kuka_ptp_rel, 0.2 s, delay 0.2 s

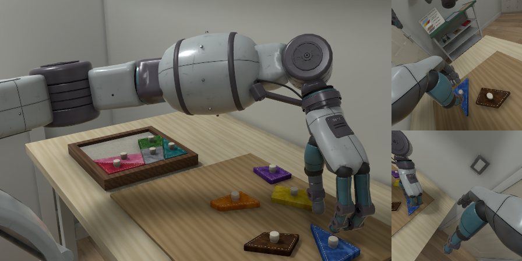R joints 105 79 -31 124 -102 101 -134, 594 -429 289, 0 0 -100, 99 -17 0, 119, tips 21 -13 152, 30 130 154, 6 130 155. L joints 122 8 -79 75 112 -77 -54, 714 -228 79, 0 0 -100, 48 88 0, 34, tips 22 -31 153, 33 -85 154, 9 -86 154. Torso joints 280. Base. Camera 60 -452 476, 74 57 -36, 60 -80 -1

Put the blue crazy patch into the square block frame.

R: PTP_REL {A1 -0.12, A2 0.13, A3 0.00, A4 -0.07, A5 0.04, A6 -0.18, A7 -0.09}
L: PTP_REL {A1 -0.07, A2 -0.13, A3 -0.05, A4 -0.16, A5 -0.07, A6 0.02, A7 -0.05}
L: GRIP(34.6)
